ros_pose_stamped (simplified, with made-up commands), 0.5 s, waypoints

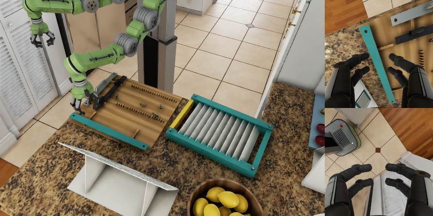R 490 -348 114, 0 0 -100, 90 -43 1, 27, tips 18 -21 130, 18 22 131, -18 22 131, -18 -21 131. L 651 238 114, -1 0 -100, -100 9 1, 45, tips 19 30 146, 18 -30 146, -18 -30 147, -18 30 146. Base. Camera 1123 1068 1053, -54 -43 -72, -65 76 3
right_pose: {position: {x: 0.4897, y: -0.3476, z: 0.1136}, orientation: {x: 0.845, y: 0.534, z: 0.001, w: 0.002}}
right_gripper: {position: 0.0267}
right_thumb: {thumb_x: 0.0184, thumb_y: -0.0212, thumb_z: 0.1302}
right_index: {index_x: 0.0184, index_y: 0.0215, index_z: 0.1310}
right_middle: {middle_x: -0.0184, middle_y: 0.0215, middle_z: 0.1305}
right_ring: {ring_x: -0.0184, ring_y: -0.0212, ring_z: 0.1310}
left_pose: {position: {x: 0.6509, y: 0.2383, z: 0.1136}, orientation: {x: 0.673, y: -0.739, z: -0.004, w: 0.002}}
left_gripper: {position: 0.0447}
left_thumb: {thumb_x: 0.0186, thumb_y: 0.0303, thumb_z: 0.1465}
left_index: {index_x: 0.0184, index_y: -0.0304, index_z: 0.1464}
left_middle: {middle_x: -0.0184, middle_y: -0.0303, middle_z: 0.1465}
left_ring: {ring_x: -0.0184, ring_y: 0.0300, ring_z: 0.1464}
base: {forward: 0.0000, left: 0.0000, turn_left: 0.000}

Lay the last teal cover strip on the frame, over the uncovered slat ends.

right_pose: {position: {x: 0.4895, y: -0.3478, z: 0.1137}, orientation: {x: 0.845, y: 0.534, z: 0.001, w: 0.003}}
right_gripper: {position: 0.0266}
right_thumb: {thumb_x: 0.0184, thumb_y: -0.0209, thumb_z: 0.1304}
right_index: {index_x: 0.0184, index_y: 0.0213, index_z: 0.1309}
right_middle: {middle_x: -0.0184, middle_y: 0.0213, middle_z: 0.1304}
right_ring: {ring_x: -0.0184, ring_y: -0.0215, ring_z: 0.1311}
left_pose: {position: {x: 0.6827, y: 0.2061, z: 0.0826}, orientation: {x: 0.788, y: -0.615, z: 0.004, w: -0.003}}
left_gripper: {position: 0.0445}
left_thumb: {thumb_x: 0.0186, thumb_y: 0.0304, thumb_z: 0.1465}
left_index: {index_x: 0.0184, index_y: -0.0302, index_z: 0.1464}
left_middle: {middle_x: -0.0184, middle_y: -0.0305, middle_z: 0.1465}
left_ring: {ring_x: -0.0184, ring_y: 0.0302, ring_z: 0.1464}
